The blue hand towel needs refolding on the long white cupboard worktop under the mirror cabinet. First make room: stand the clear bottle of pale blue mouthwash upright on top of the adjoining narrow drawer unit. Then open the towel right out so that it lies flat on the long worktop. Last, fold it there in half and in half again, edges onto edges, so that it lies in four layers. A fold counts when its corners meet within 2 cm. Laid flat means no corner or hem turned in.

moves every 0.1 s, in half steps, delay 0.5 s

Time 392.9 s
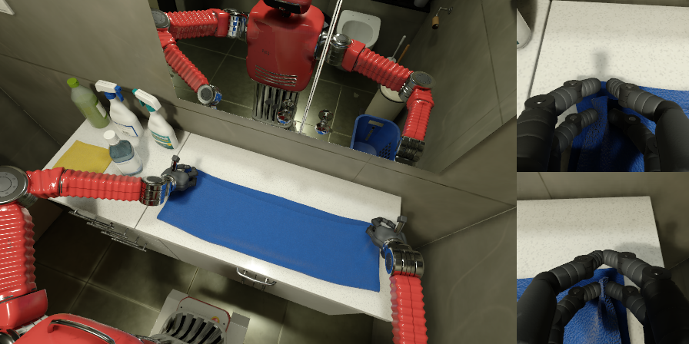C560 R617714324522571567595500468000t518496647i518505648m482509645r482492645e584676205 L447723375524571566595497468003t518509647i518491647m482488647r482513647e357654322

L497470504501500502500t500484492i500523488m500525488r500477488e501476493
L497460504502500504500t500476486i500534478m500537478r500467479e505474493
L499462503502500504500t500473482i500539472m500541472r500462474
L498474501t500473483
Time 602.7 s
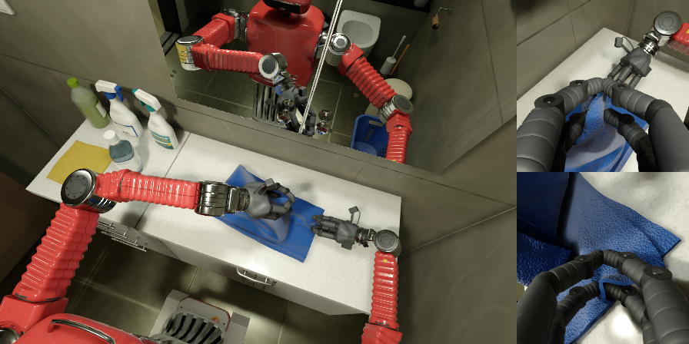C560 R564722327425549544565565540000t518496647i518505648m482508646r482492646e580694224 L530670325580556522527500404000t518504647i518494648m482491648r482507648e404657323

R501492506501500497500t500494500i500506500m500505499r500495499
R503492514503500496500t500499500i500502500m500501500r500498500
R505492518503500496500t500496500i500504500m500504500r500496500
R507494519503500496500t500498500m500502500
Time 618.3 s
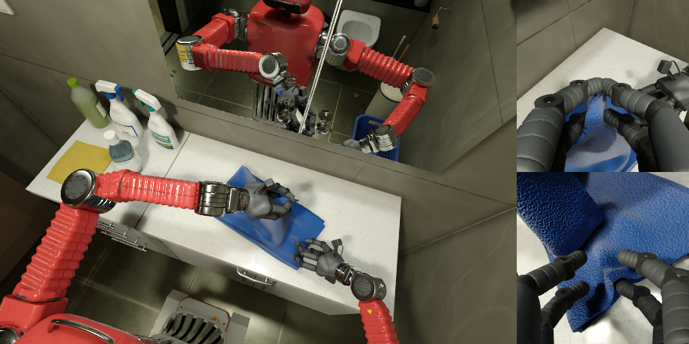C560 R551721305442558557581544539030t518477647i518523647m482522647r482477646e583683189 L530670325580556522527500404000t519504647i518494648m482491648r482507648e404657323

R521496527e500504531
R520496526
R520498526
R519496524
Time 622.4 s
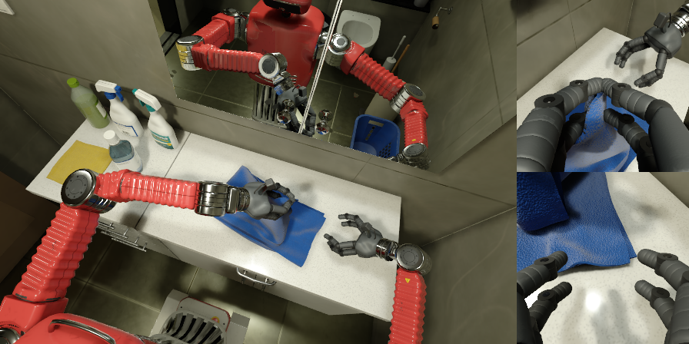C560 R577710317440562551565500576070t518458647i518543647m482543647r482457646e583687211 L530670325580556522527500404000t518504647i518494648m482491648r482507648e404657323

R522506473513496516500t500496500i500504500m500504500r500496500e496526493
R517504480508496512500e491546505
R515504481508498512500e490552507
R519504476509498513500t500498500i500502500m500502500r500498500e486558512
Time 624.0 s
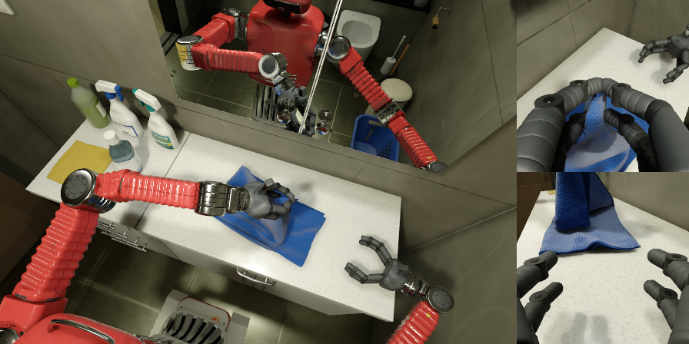C560 R593715299421521558559500581090t518447647i518553647m482553647r482447647e577711212 L530670325580556522527500404000t518504647i518494648m482491648r482507648e404657323

hold
R491496505498498496500t500498500i500501500m500502500r500499500
R481494512498496492500i500502500r500498500
R470494520495496487500t500496500i500504500m500505500r500495500
R462494527493494483500t500499500i500502500m500501500r500498500
R457492529494492480500t500496500i500504500m500504500r500496500
R455492530494492480500t500499500i500501500m500501500r500499500
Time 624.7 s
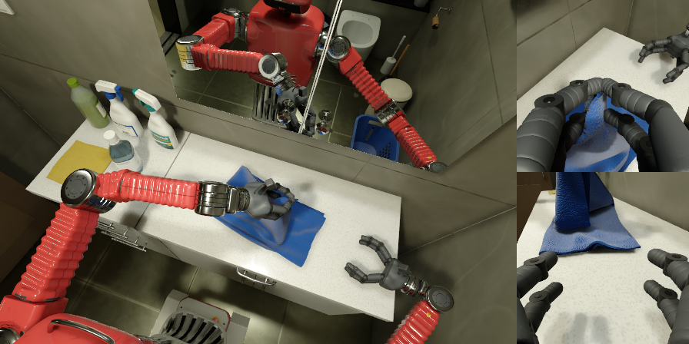C560 R593715299421521558559500581090t518447647i518553647m482553647r482447647e577711212 L530670325580556522527500404000t518504647i518494648m482491648r482507648e404657323

R457492529494494480500t500496500i500504500m500504500r500496500
R457492529494494480500t500499500i500501500m500501500r500499500
R457492529494494480500t500496500i500504500m500504500r500496500
R457494529493492481500t500499500i500502500m500501500r500499500
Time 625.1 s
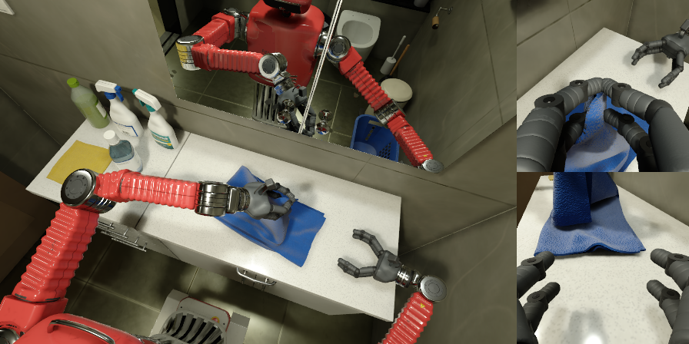C560 R586715304422531553555497583096t518444647i518556647m482556647r482444647e577710213 L530670324580556522527500404000t518504647i518494648m482491648r482507648e404657323

R457492529493492481500t500496500i500505500m500505500r500496500
R458492531494494480500t500499500i500501500m500502500r500499500
R457494529494494480500t500496500i500504500m500505500r500495500
R456494527495492482500t500499499i500501499m500501499r500498499
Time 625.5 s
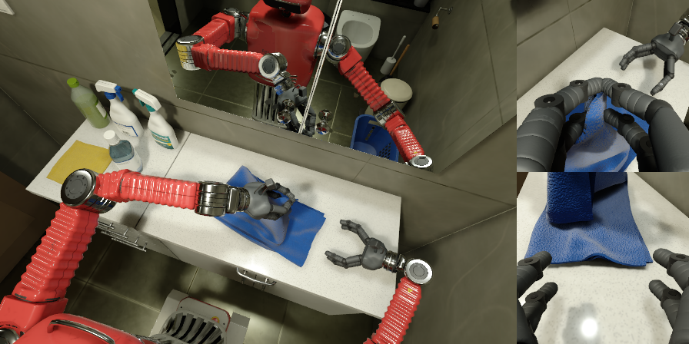C560 R578714310424543549551494586102t518441647i518559647m482559647r482441647e577709217 L530670325580556522527500404000t518504647i518494648m482491648r482507648e404657323

R457502525496494488500t500496499i500505499m500504499r500495499
R460510518498494492500t500493500i500507500m500507500r500493500
R464514512i500509500m500509500r500491500
R469516509500496500500t500494500
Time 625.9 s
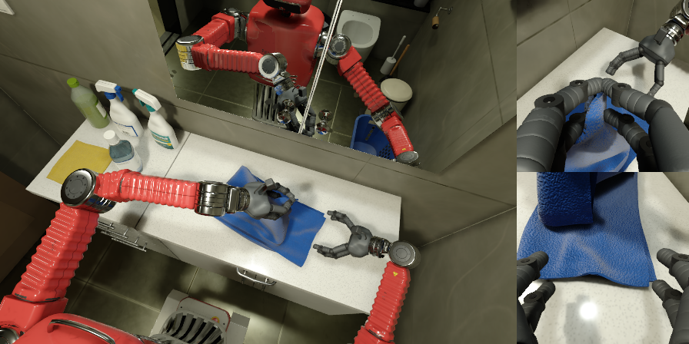C560 R569714317429557541545491589108t518438647i518562647m482562647r482438647e576707222 L530670325580556522527500404000t518504647i518494648m482491648r482507648e404657323

R479522504
R491522500500498500500
R495514496
R495504491
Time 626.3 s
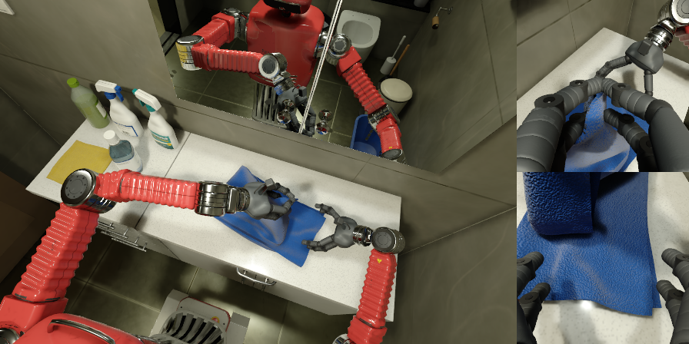C560 R561715322432564537540490591118t518433646i518567647m482567646r482433646e575707228 L530670325580556522527500404000t518504647i518494648m482491648r482507648e404657323

R494500488
R492498484
R493494486
R495488491
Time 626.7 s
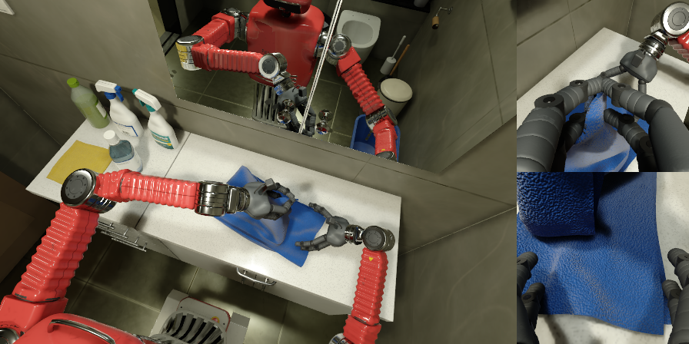C560 R556720323432564535538490592126t518427646i518573647m482573646r482427646e574709229 L530670325580556522527500404000t518504647i518494648m482491648r482507648e404657323

R499478498502498499500
R501468506502496499500
R502472526501496502500
R502484544501496502500
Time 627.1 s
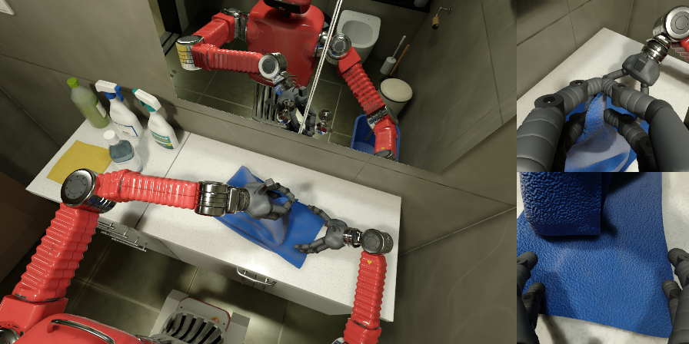C560 R555721321432564535538490592126t518427646i518573647m482573646r482427646e574710226 L530670325580556522527500404000t518504647i518494648m482491648r482507648e404657323

R502492555500496500500
R502494560499496498500
R503494562
R502496564502498499500
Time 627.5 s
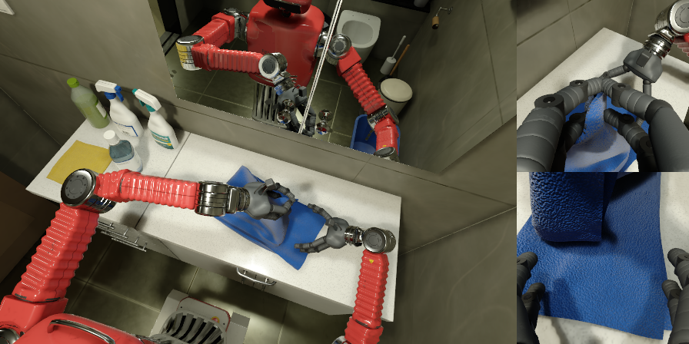C560 R555716322431564534536489593126t518427646i518573647m482573646r482427646e574709227 L530670325580556522527500404000t518504647i518494648m482491648r482507648e404657323

R497498556502496499500
R489500548
R476500533
R467502519
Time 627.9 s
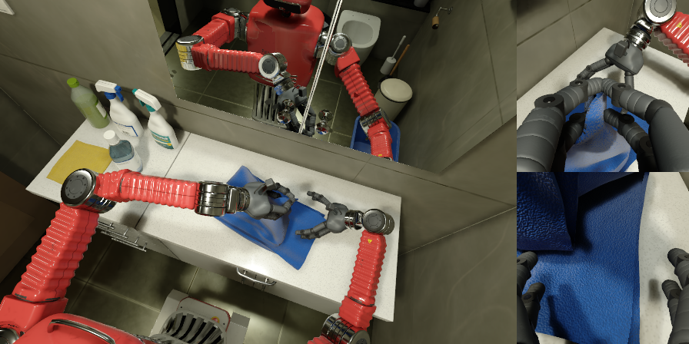C560 R555715332430564532534490594126t518427646i518573647m482573646r482427646e570705241 L530670325580556522527500404000t518504647i518494648m482491648r482507648e404657323

R461502511
R460502510
R460504510
R462504509
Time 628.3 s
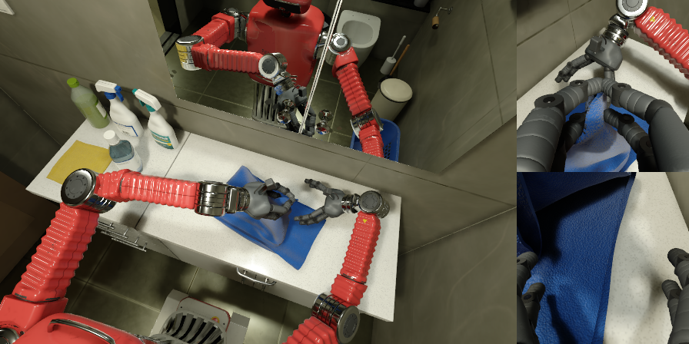C560 R554716345429564530531490595126t518427646i518573647m482573646r482427646e564698254 L530670325580556522527500404000t518504647i518494648m482491648r482507648e404657323

R472500508
R482498505
hold
hold
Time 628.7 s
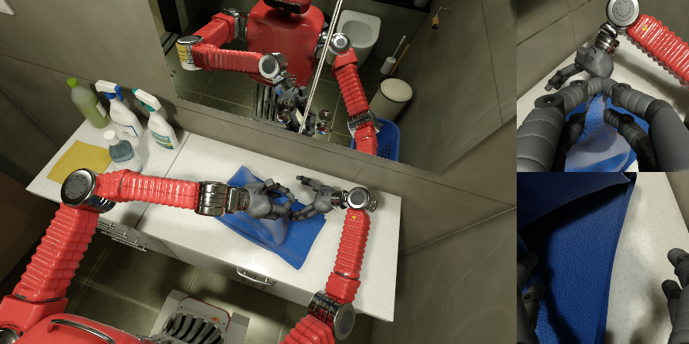C560 R546717348430564531531489594126t518427646i518573647m482573646r482427646e562701256 L530670325580556522527500404000t518504647i518494648m482491648r482507648e404657323

hold
hold
hold
hold
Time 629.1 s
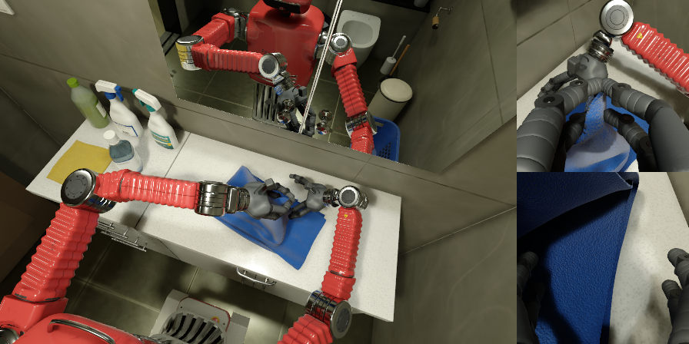C560 R541718350430564531531489594126t518427646i518573647m482573646r482427646e561703256 L530670325580556522527500404000t518504647i518494648m482491648r482507648e404657323

hold
hold
hold
hold
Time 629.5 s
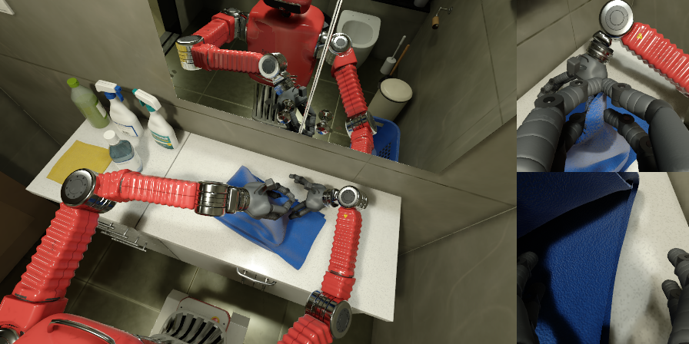C560 R541718350429564531531489594126t518427646i518573647m482573646r482427646e561703256 L530670325580556522527500404000t518504647i518494648m482491648r482507648e404657323

hold
hold
hold
hold
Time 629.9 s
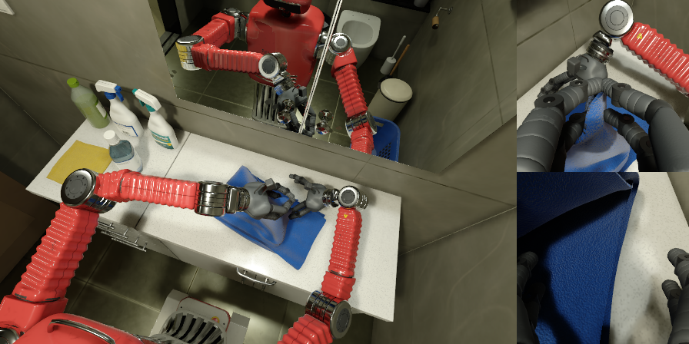C560 R541718350429564531531489594126t518427646i518573647m482573646r482427646e561703256 L530670325580556522527500404000t518504647i518494648m482491648r482507648e404657323

hold
hold
hold
hold
hold
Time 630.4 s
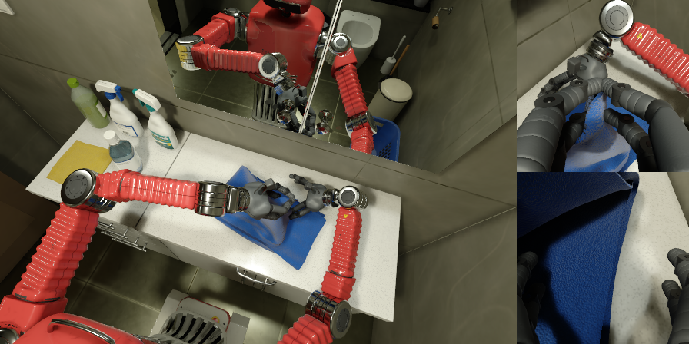C560 R541718350429564531531489594126t518427646i518573647m482573646r482427646e561703256 L530670325580556522527500404000t518504647i518494648m482491648r482507648e404657323

hold
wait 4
R496498493
R496498488
R497498481
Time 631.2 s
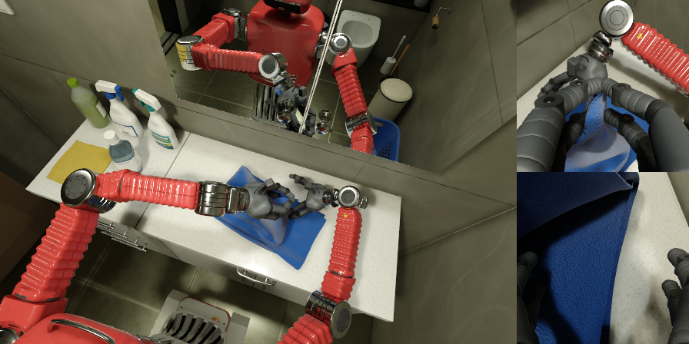C560 R541718350429564531531489594126t518427646i518573647m482573646r482427646e561703256 L530670325580556522527500404000t518504647i518494648m482491648r482507648e404657323

R497496477
R496496475
R499498476 L501498497
R506498477 L503500496
R512498476 L504504495
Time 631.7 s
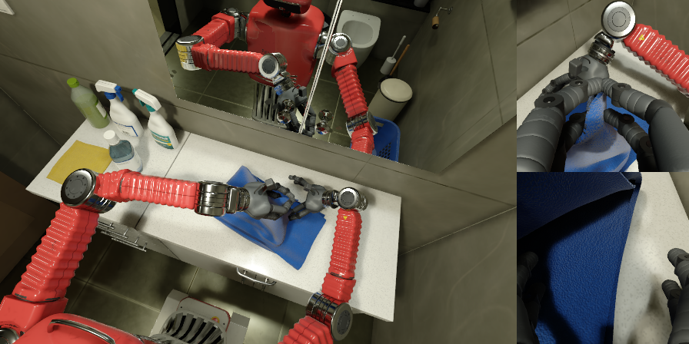C560 R541718349430564531531489594126t518427646i518573647m482573646r482427646e561704255 L530670325580556522527500404000t518504647i518494648m482491648r482507648e404657323

R517496476 L506506495
R516496478 L506506495
R518496479 L506506495
R518496477 L506508495
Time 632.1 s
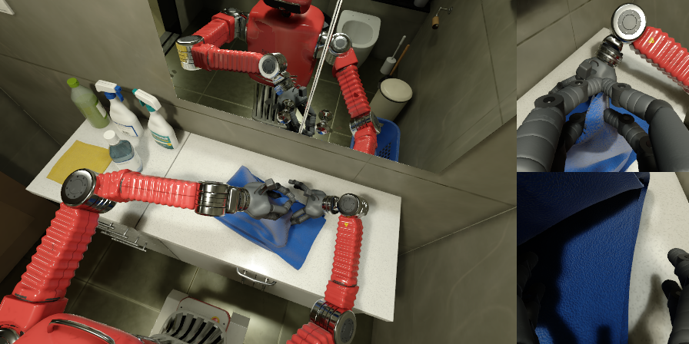C560 R540718344430564531532489594126t518427646i518573647m482573646r482427646e564706251 L530670324580556522527500404000t518504647i518494648m482491648r482507648e404657323

R517496476 L508508494
R516498474 L507508492
R514498475 L506510490
R511498474 L506512490
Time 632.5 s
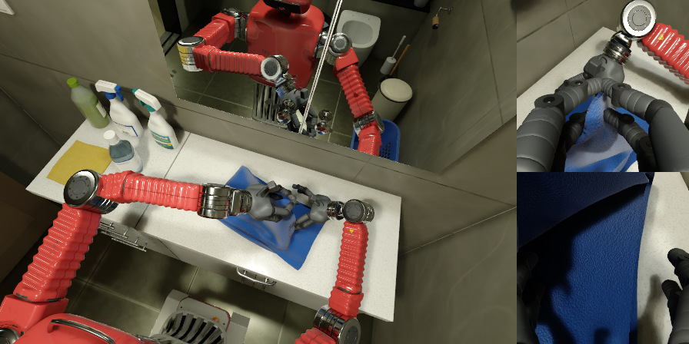C560 R544718339430564531532489594126t518427646i518573647m482573646r482427646e566707246 L532672324580556522527500404000t518504647i518494648m482491648r482507648e405657322

R510496472 L507510492
R510496472 L507510492
R510496472 L506510490
R509496475 L506512490
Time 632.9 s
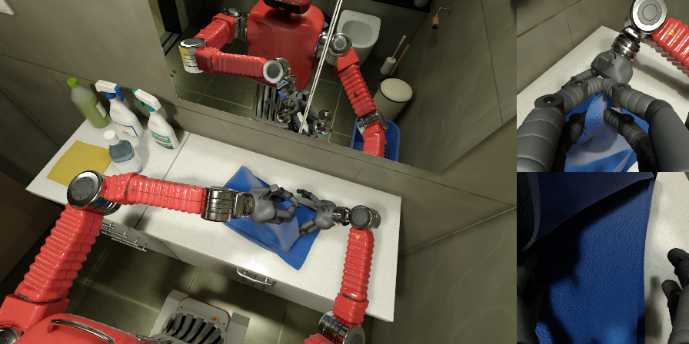C560 R548718334430564531532489594126t518427646i518573647m482573646r482427646e568707242 L533674323580556522527500404000t518504647i518494648m482491648r482507648e407658322

R509496478 L505508493
R505498484 L503506494
R503498492
hold
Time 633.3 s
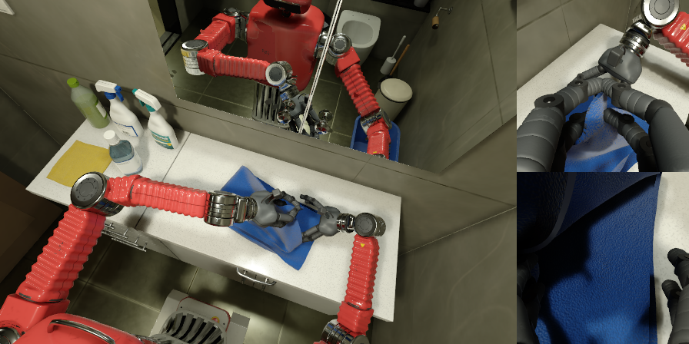C560 R550718329430564531532489594126t518427646i518573647m482573646r482427646e571708237 L535677321580556522527500404000t518504647i518494648m482491648r482507648e408660322

hold
R499496498
hold
hold
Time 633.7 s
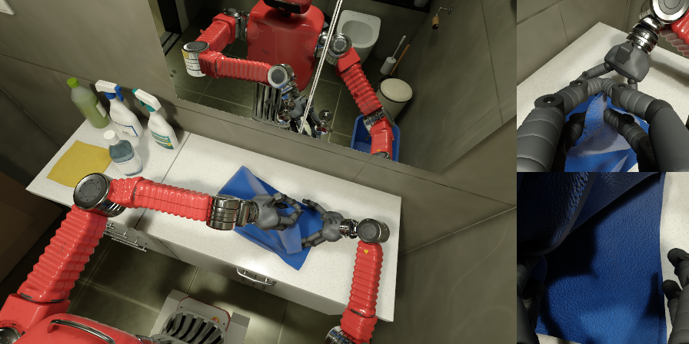C560 R552718325430564531532489594126t518427646i518573647m482573646r482427646e572708233 L536680320580556522527500404000t518504647i518494648m482491648r482507648e409661322

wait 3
R500496491 L498500496
R501496484500502500500 L498504492
R501496477500506500500 L498508488
R501496472500508500500e508512469 L497510486
R502494470500508500500 L495512487
R499496471500506500500 L496514488e498500501
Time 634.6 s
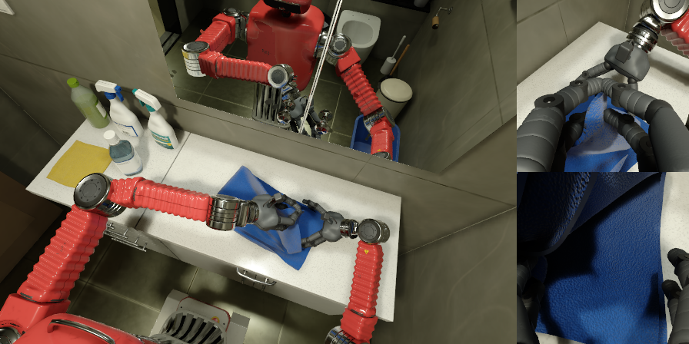C560 R552718325429564531531489594126t518427646i518573647m482573646r482427646e572708233 L536680320580556522527500404000t518504647i518494648m482491648r482507648e410661322

R498494470500506500500 L495512487
R495496469501506502500 L495512487
R494496471501506502500 L496514488
R492496472498504501500 L496514488
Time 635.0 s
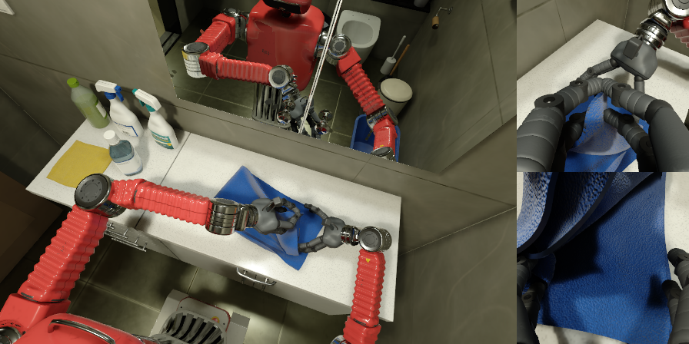C560 R552718321431564533535489593126t518427646i518573647m482573646r482427646e574710228 L536682318580556522527500404000t518504647i518494648m482491648r482507648e409662322

R493494470500504500500 L496514488
R493496470500506500500 L496514488
R494496476 L497510490
R493496483500502500500 L497506495
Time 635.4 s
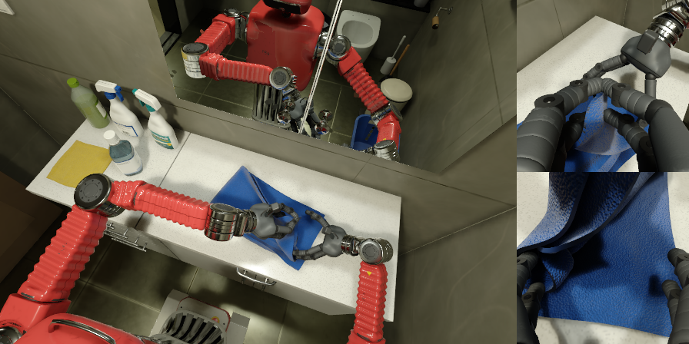C560 R552717315432564537539489591126t518427646i518573647m482573646r482427646e576711219 L535685316580556522527500404000t519504647i518494648m482491648r482507648e409663322

hold
hold
hold
R499498498 L499498498
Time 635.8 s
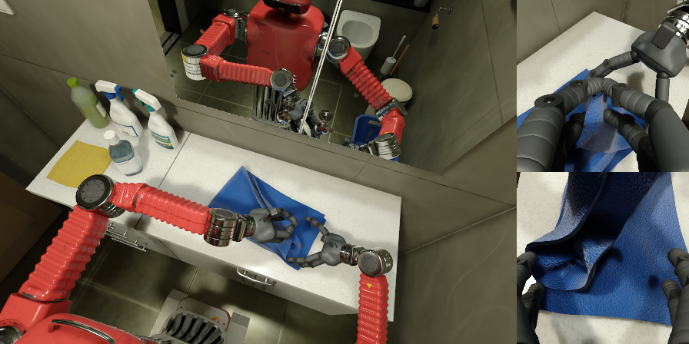C560 R550717309434564540544490589126t518427646i518573647m482573646r482427646e578710211 L534689314580556522527500404000t518504647i518494648m482491648r482507648e409664323

hold
hold
hold
hold
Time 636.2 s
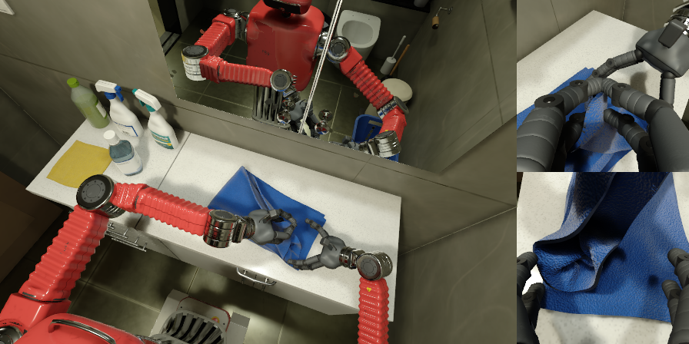C560 R550717308434564540544489589126t518427646i518573647m482573646r482427646e578710209 L534690314580556522527500404000t518504647i518494648m482491648r482507648e409665323

hold
hold
hold
R503496496498502501500t500501500i500499500m500499500r500501500
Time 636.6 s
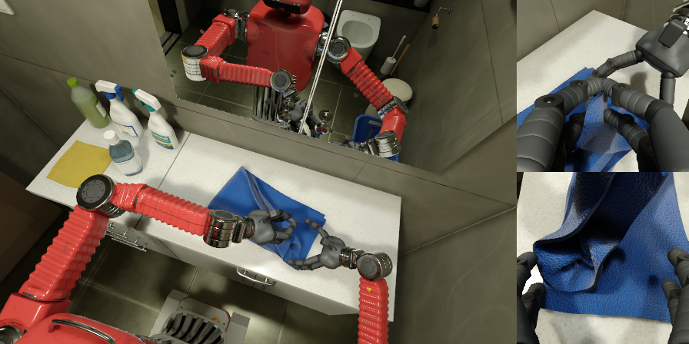C560 R550717307434564540544489589126t518427646i518573647m482573646r482427646e578710209 L534690314580556522527500404000t518504647i518494648m482491648r482507648e409665323

R505494493498506501500t500503500m500498500r500502500
R510492488498510501500t500503500i500497500m500497500r500503500
R512490485498512501500t500507502i500491503m500491503r500509503
R517490485496512502500t500501500i500499500m500499500r500501500
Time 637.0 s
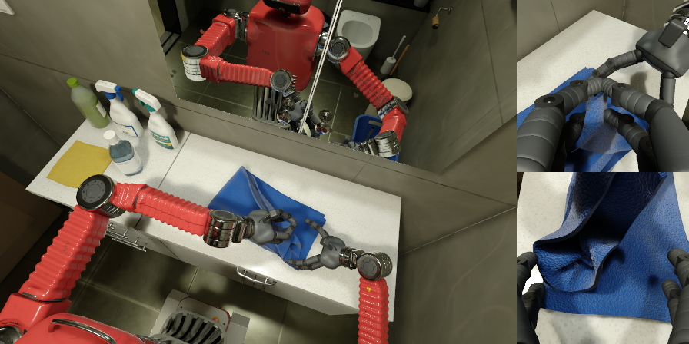C560 R550717307434564540544489589126t518427646i518573647m482573646r482427646e578710209 L534690314580556522527500404000t518504647i518494648m482491648r482507648e409665323

R517490485496512502500t500503500i500498500m500497500r500503500
R519490484496514500500i500499498
R518488482496514500500t500504500i500497499m500496499r500504499
R516490483496514502500i500497499
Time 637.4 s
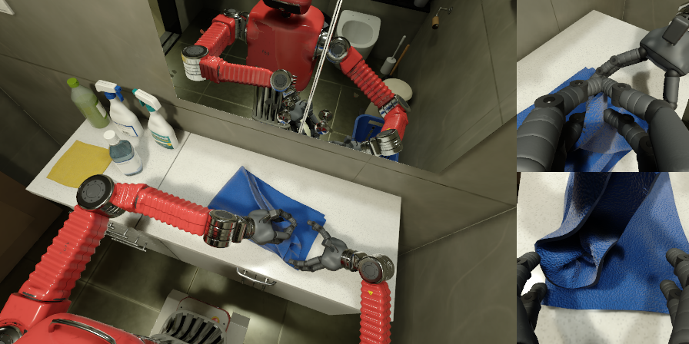C560 R551716306436564542549491587124t518430647i518570647m482570647r482430647e579709206 L534690314580556522527500404000t518504647i518494648m482491648r482507648e408665323

R516490483496514502500t500504500i500495500m500496500r500504500
R517490485496514502500t500507500m500496500r500504500
R517488485496512502500t500509500i500494500m500494500r500506500
R515490485496512502500t500508500m500496500r500504500
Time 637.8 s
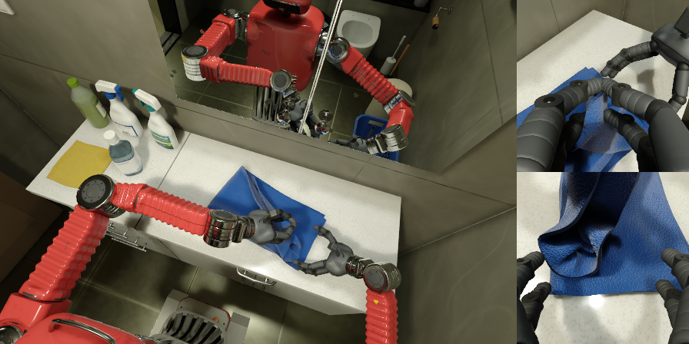C560 R555715303440565546557494582116t518434647i518566647m482566647r482434647e580705200 L534690314580556522527500404000t518504647i518494648m482491648r482507648e408665323

R514490484496514500500t500507500i500495500m500495500r500505500
R512492485496516500500t500505500i500495500m500495500r500505500
R507492487496518500500t500505500i500494500m500494500r500506500
R495494491497520499500t500505500i500492500
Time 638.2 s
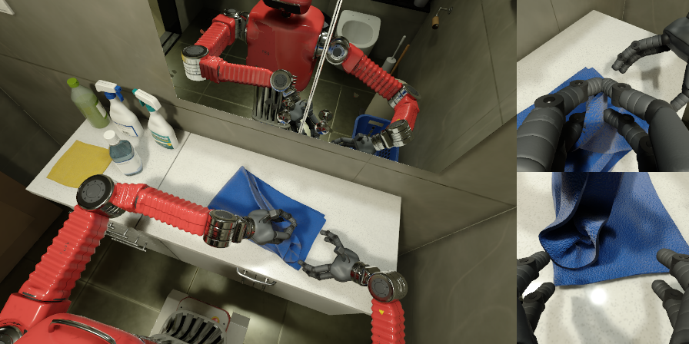C560 R559713300444566550564496577107t518439647i518562647m482562647r482438647e581701194 L534690314580556522527500404000t518504647i518494648m482491648r482507648e408665323

R488496495497524499500t500505500i500494500m500494500r500506500
R484498495497524499500t500505500i500495500
R486498494497524499500t500505500i500495500m500494500r500506500
R487498496497526499500t500505500i500495500m500495500r500505500
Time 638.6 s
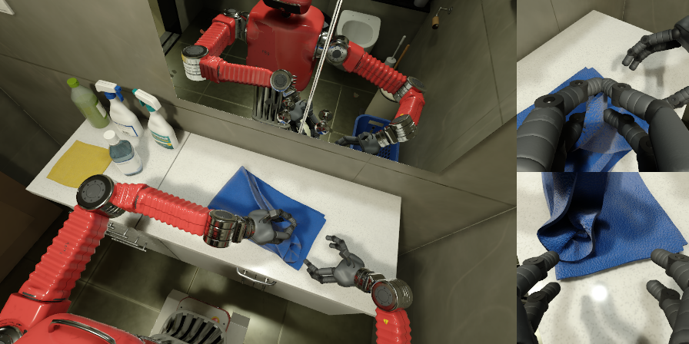C560 R562712298449567554572499570091t518449647i518556647m482556647r482444647e581695188 L534690314580556522527500404000t518504647i518494648m482491648r482507648e408665323

R485496497499526498500t500505500i500494500m500494500r500506500
R484494495499526498500t500505500i500495500m500492500r500508500
R484496495498526501500i500494500m500494500r500506500
R485498497497526499500t500505500i500495500m500495500r500505500
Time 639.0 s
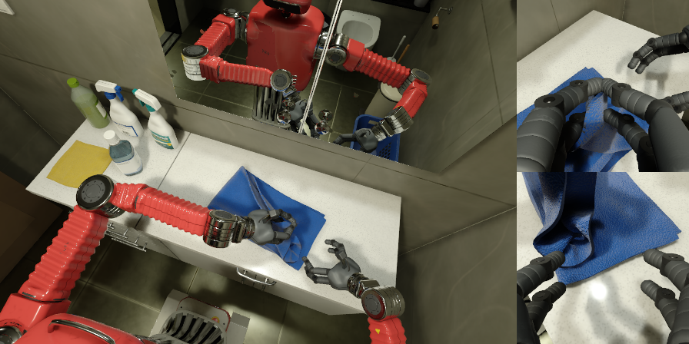C560 R560712296459569560583501555077t518456647i518548647m482549647r482451647e581689182 L534690314580556522527500404000t518504647i518494648m482491648r482507648e408665323

R485498497499524498500t500505500i500494500m500494500r500506500
R484496495499524498500t500505500i500495500
R484498495497526499500t500506500i500494500m500494500r500506500
R483498498497526499500t500506500i500495500m500495500r500505500
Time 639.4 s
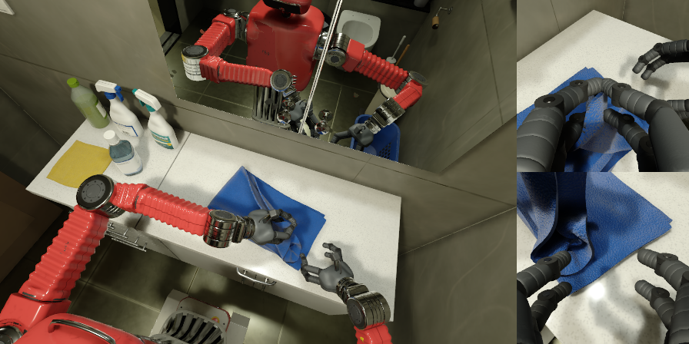C560 R557711296472570566592501538064t518462647i518542647m482541647r482459647e580694179 L534690314580556522527500404000t518504647i518494648m482491648r482507648e409665323

R482500500498524496500t500506500i500495500m500495500r500505500
R478504505498522492500i500495500m500495500r500505500
R473508509499520489500t500503500i500495500m500495500r500505500
R472512510500518487500i500495500m500495500r500505500
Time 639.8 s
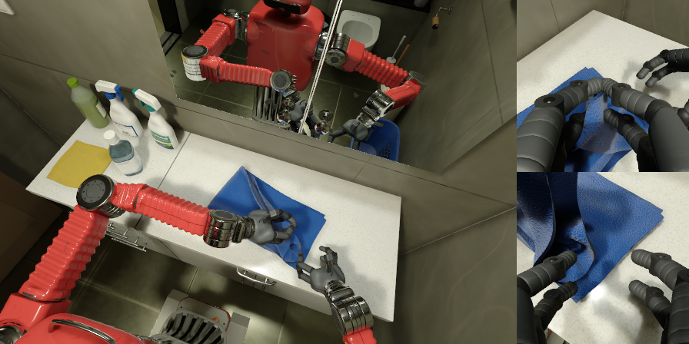C560 R555712296485571569598500520052t518468647i518536647m482535647r482465647e579695178 L534690314580556522527500404000t518504647i518494648m482491648r482507648e409665323

R471516508500516487500t500502500i500497500m500497500r500503500
R476518506500510491500t500506498i500492498m500492498r500508498
R482518505501506497500t500500499i500497500m500498500r500502500
R492516502502502499500t500499500i500499500m500499500r500501500
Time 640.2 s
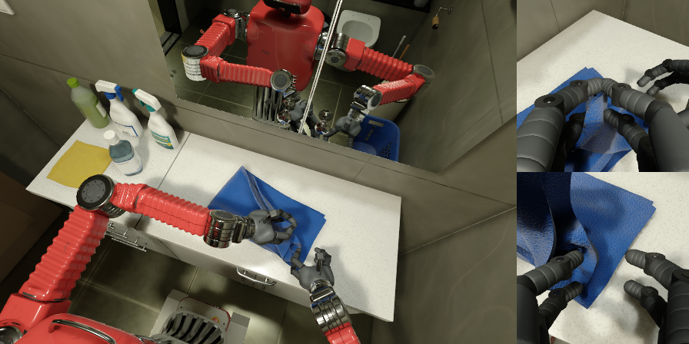C560 R551713296501572569600496503040t518474647i518530647m482530647r482470647e581685180 L534690313580556522527500404000t518504647i518494648m482491648r482507648e409665323

R493516499
R495510498
R499504498
hold
